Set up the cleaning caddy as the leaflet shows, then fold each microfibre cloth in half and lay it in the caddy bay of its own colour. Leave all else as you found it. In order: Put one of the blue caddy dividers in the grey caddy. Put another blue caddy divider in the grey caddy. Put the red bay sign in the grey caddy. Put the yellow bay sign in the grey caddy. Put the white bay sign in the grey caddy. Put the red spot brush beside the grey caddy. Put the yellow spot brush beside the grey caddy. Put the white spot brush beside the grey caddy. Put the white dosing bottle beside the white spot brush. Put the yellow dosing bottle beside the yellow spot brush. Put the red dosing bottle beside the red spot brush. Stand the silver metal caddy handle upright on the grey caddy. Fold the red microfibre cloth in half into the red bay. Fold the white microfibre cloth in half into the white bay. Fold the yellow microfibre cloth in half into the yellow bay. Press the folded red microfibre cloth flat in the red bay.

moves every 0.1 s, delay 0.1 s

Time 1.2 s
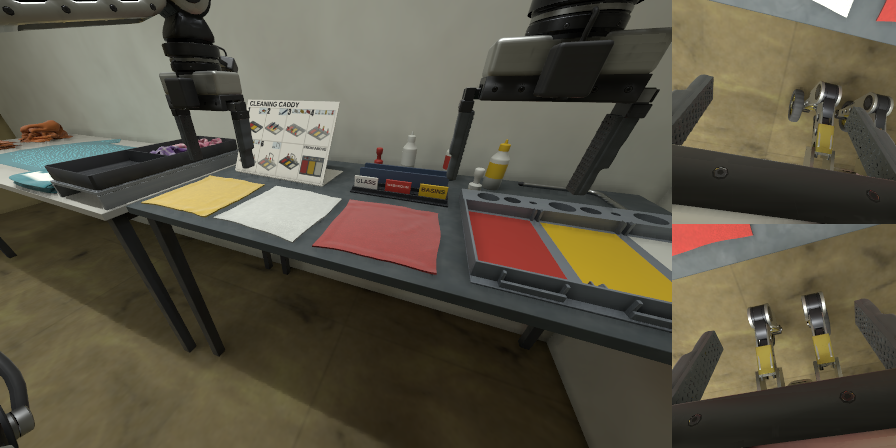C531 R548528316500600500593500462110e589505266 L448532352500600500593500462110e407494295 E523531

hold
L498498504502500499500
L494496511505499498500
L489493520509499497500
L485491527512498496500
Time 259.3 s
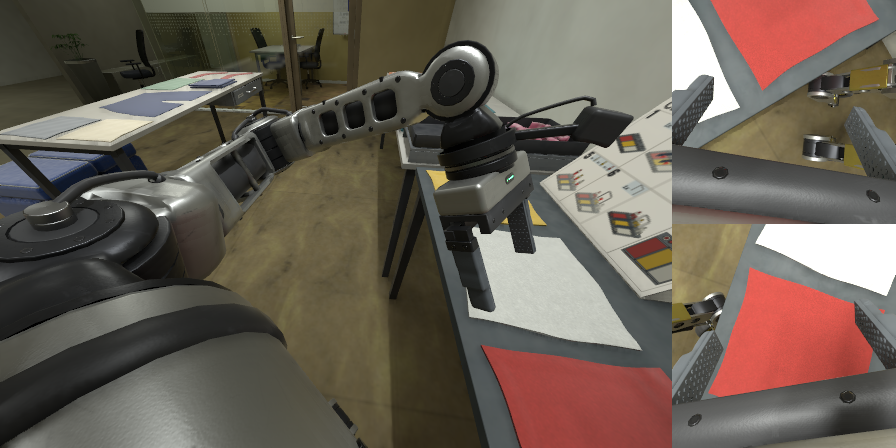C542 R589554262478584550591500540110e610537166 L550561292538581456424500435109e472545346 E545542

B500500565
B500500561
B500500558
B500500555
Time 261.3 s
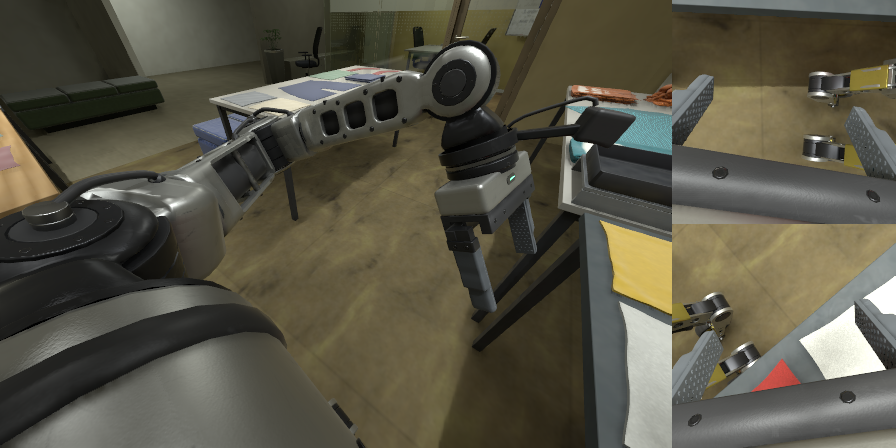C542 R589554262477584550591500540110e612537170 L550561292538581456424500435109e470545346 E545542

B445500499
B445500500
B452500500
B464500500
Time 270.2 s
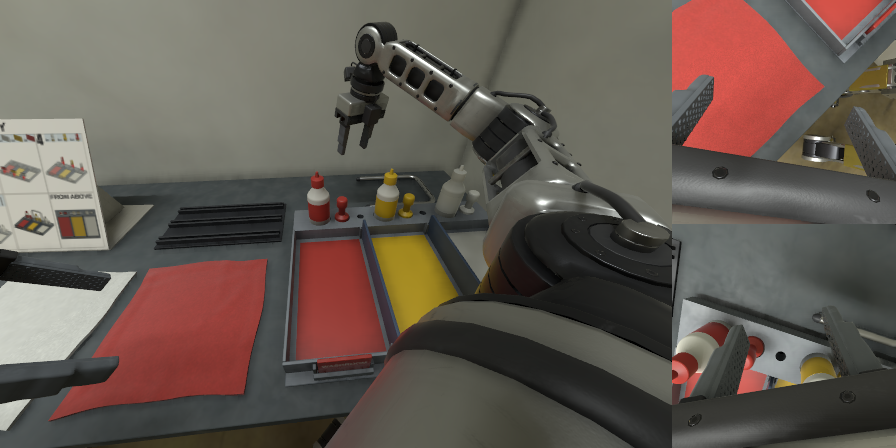C540 R510563397486597518582501557062e566536341 L439562281544581538565500424109e385546201 E455540

R532514525498515498500
R534516521499513499497
R537516517500510499500
R541516513500509500497
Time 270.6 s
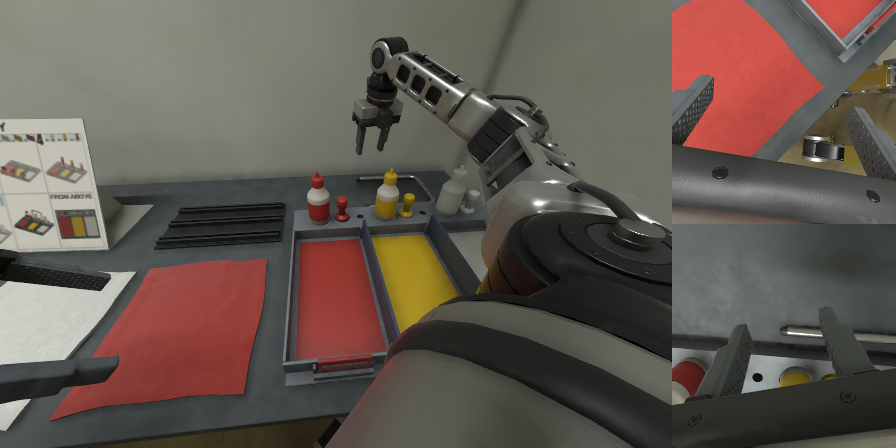C540 R523569408493598517593501537056e565537341 L439562281544581538565500424109e385546201 E455540

R542517511500508500500
R543518510500508500497
R543520510500508500500
R543521509500508500497
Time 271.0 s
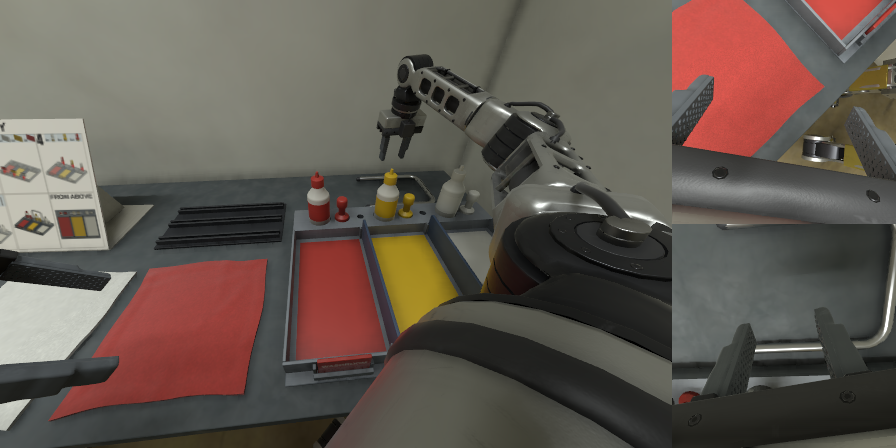C540 R539575412495598517597501526050e571538339 L439562281544581538565500424109e385546201 E455540

R543520509499508499500
R544519508499508499500
R542521506500506500500
R540521505501504500500
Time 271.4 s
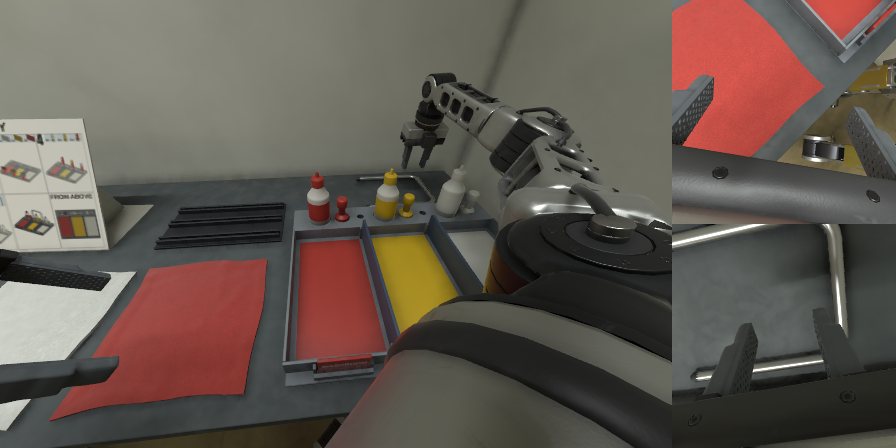C540 R560585417497599516599500513047e573539337 L439562281544581538565500424109e385546201 E455540

R529517504
R517512502
R507506501
hold
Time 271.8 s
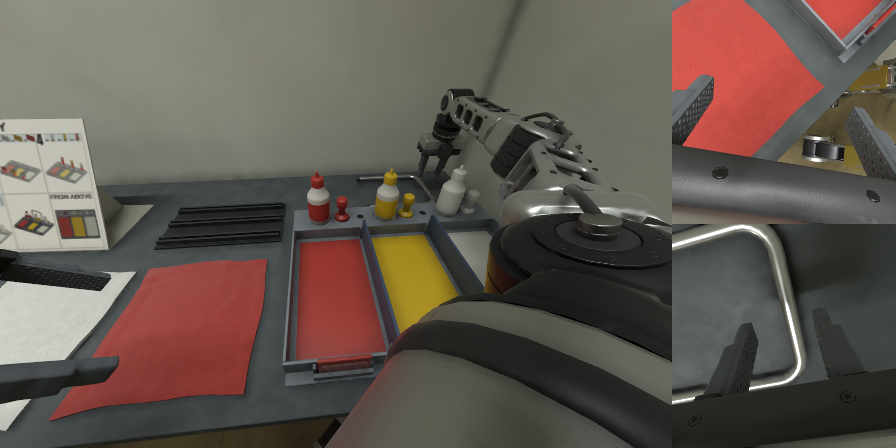C540 R572592418498598517600501509047e574541337 L439562281544581538565500424109e385546201 E455540

hold
hold
hold
R500510501500499500495
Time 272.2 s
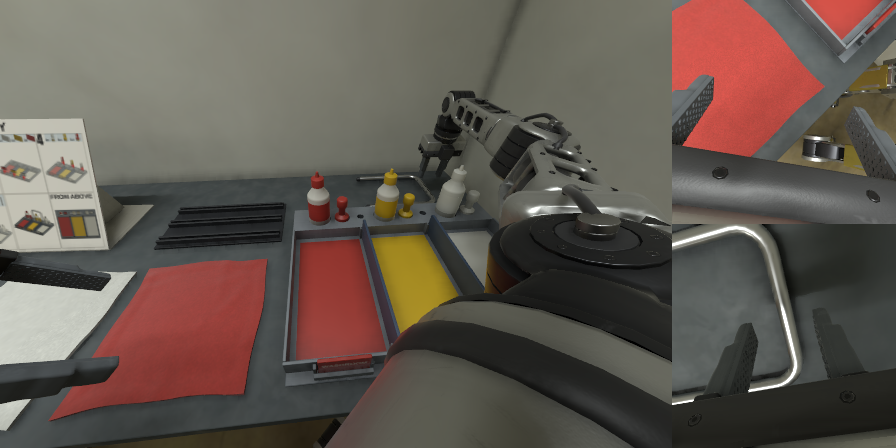C540 R573593419498598517600500510047e574541337 L439562281544581538565500424109e385546201 E455540

R499520501500499499489
R499523500
R500519499500500500497
R500514499
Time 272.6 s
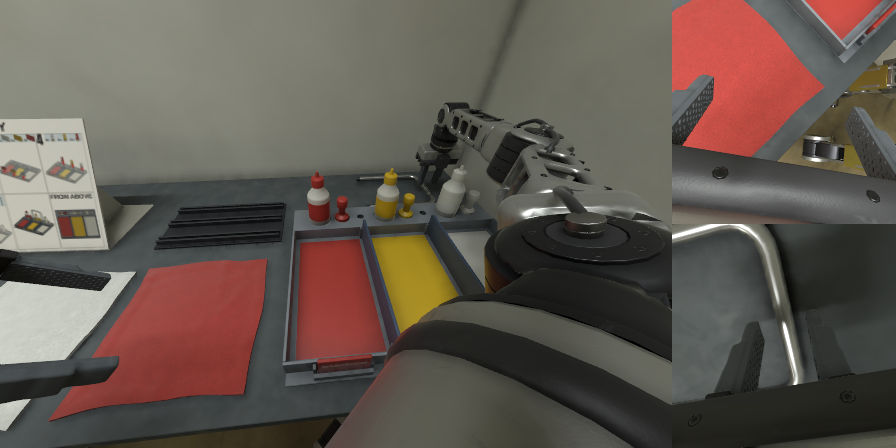C540 R573600419499598517599499510036e573543337 L439562281544581538565500424109e385546201 E455540

R499510499
hold
hold
R500500500
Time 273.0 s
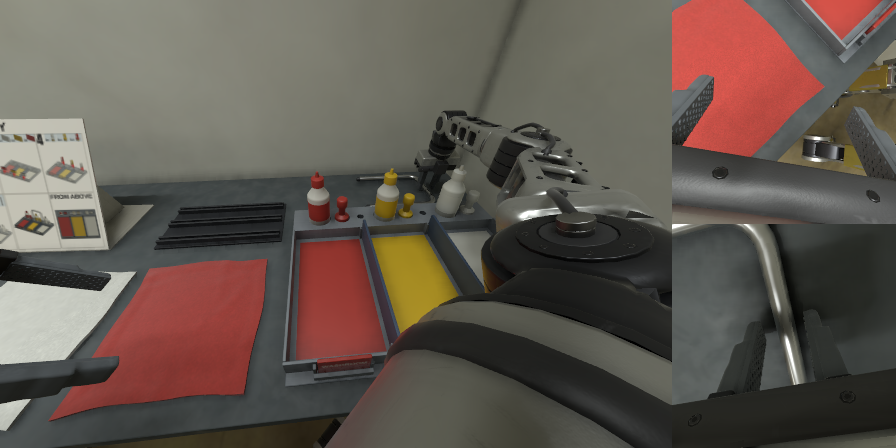C540 R573604418498598517599500510033e573544337 L439562281544581538565500424109e385546201 E455540

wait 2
R499501500
R498503500
R499504500
R500504500
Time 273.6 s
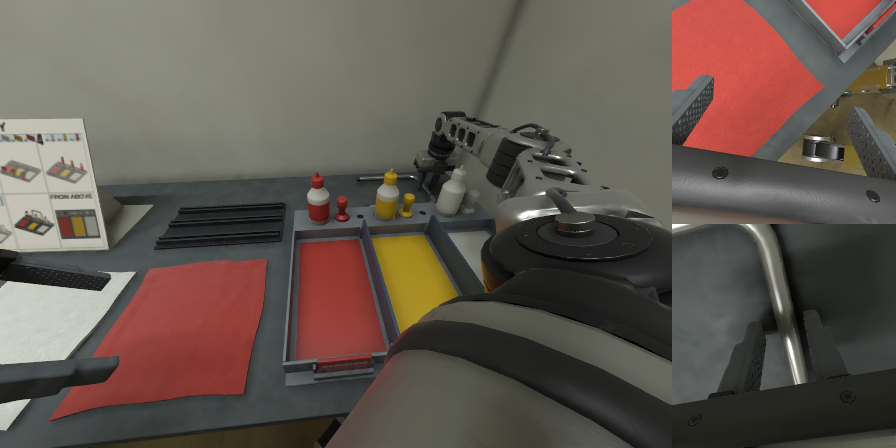C540 R572605418498598517599500510033e573544337 L439562281544581538565500424109e385546201 E455540

R500503500
R500502501
R500502501
R500502500
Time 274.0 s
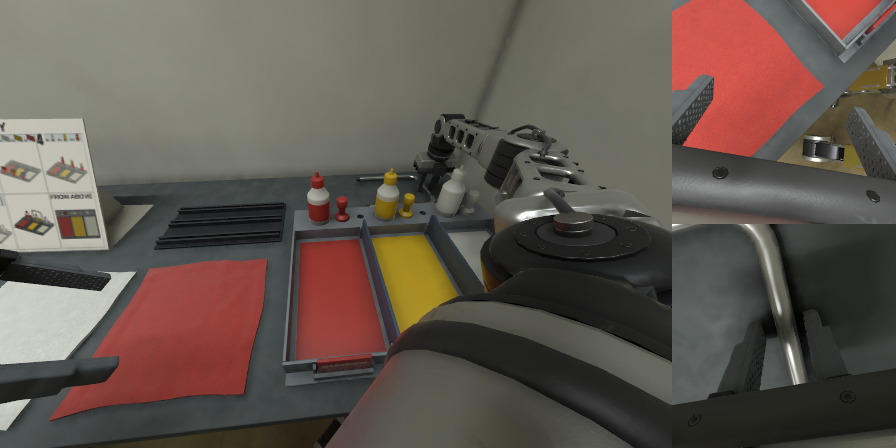C540 R572606419498598517599500510033e573545337 L439562281544581538565500424109e385546201 E455540

hold
R500501500
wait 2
R500501500500499500480
hold
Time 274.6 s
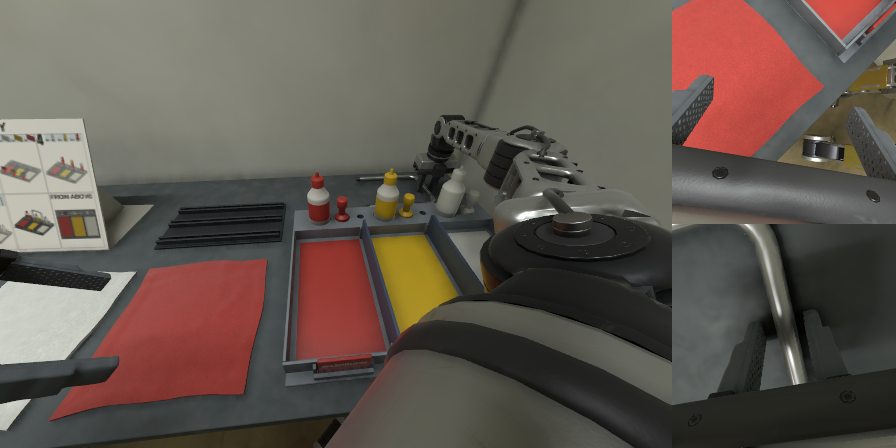C540 R572607419498598517599500510033e572545337 L439562281544581538565500424109e385546201 E455540

R501501500500500500500
hold
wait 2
R500501500500500500492
R500501500500500500492
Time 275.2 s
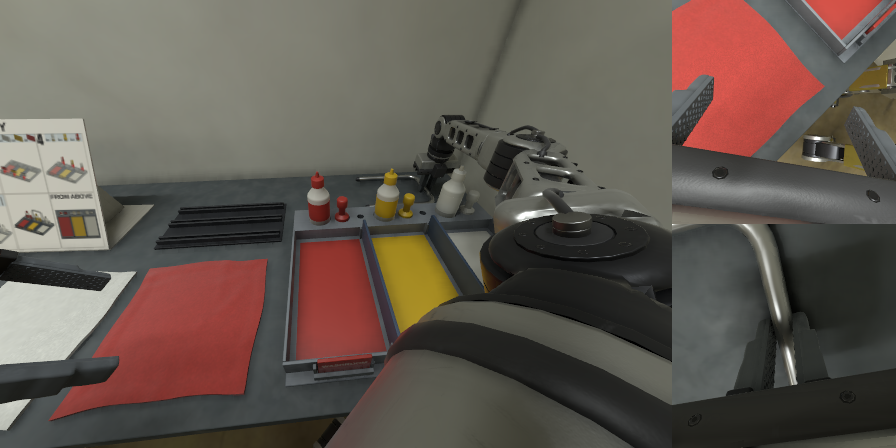C540 R572607419498598517599500511016e573545337 L439562281544581538565500424109e385546201 E455540

R500501500500500500492
hold
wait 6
R500493501500500499500
R500485501500500498500
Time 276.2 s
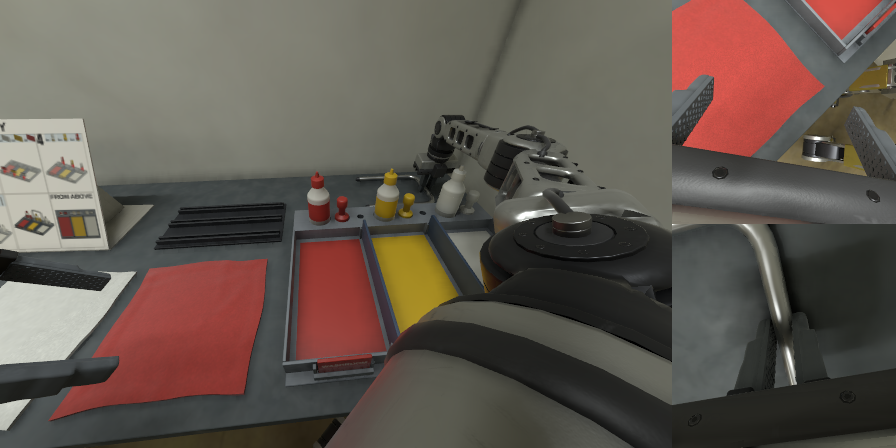C540 R572607418498598517599500511015e573545337 L439562281544581538565500424109e385546201 E455540

R499475501500500496500
R499469501501500494500
R499468502501500491500
R499470502501500487500
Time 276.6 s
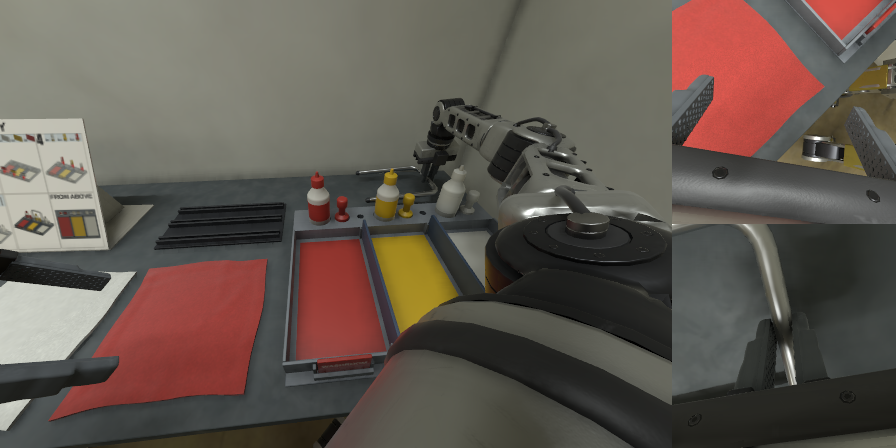C540 R572596419506598518599492511015e573542337 L439562281544581538565500424109e385546201 E455540

R498471502501500486500
R499471501502500486500
R499470501502500486500
R499470500501500486500
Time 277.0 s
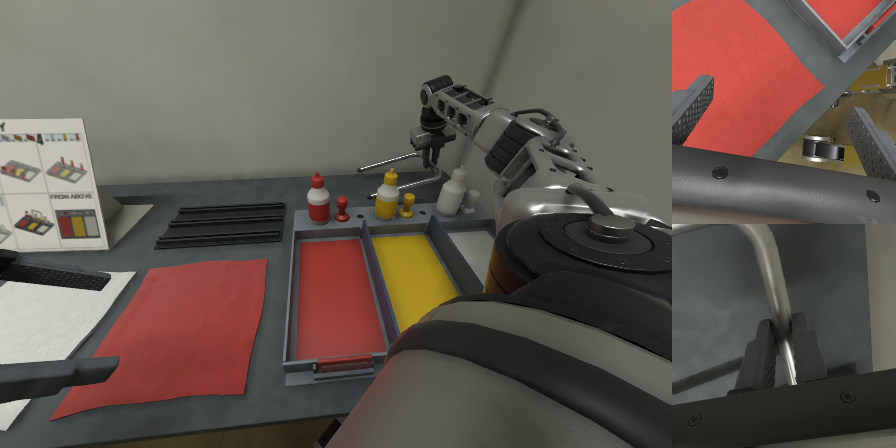C540 R572583420526594520595471510015e572540338 L439562281544581538565500424109e385546201 E455540

R498471501501500486500
R498472501501500485500
R499474501502499486500
R500476501503497487500
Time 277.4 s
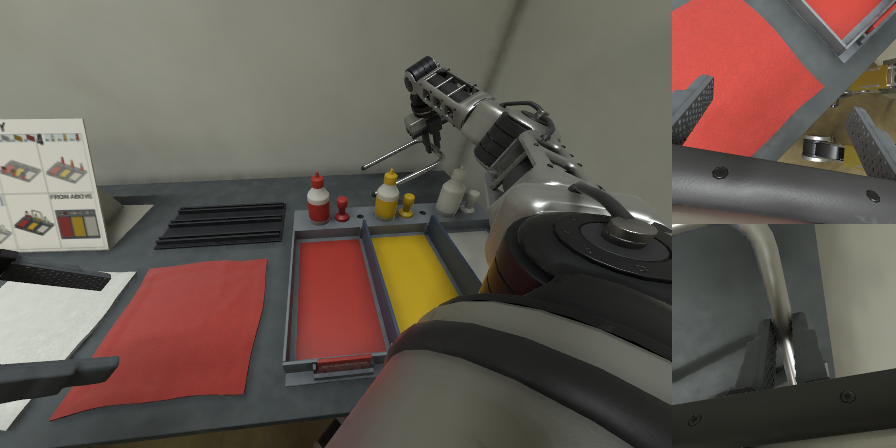C540 R571570420546586522587451510015e568538340 L439562281544581538565500424109e385546201 E455540

R502478500503494488500
R502480500503493488500
R502481501503492488500
R502481502503492489500
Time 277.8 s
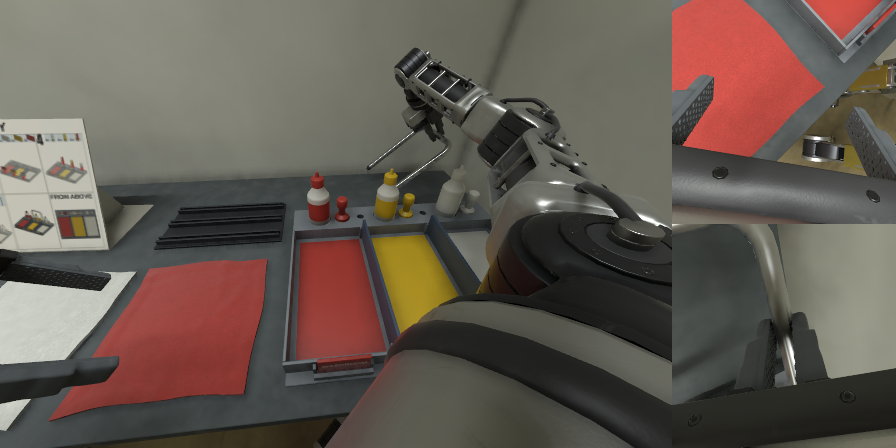C540 R571561420558575531575436514015e568537340 L439562281544581538565500424109e385546201 E455540

R502481502504493489500
R502482501504493488500
R502483501503492488500
R502483500503492488500
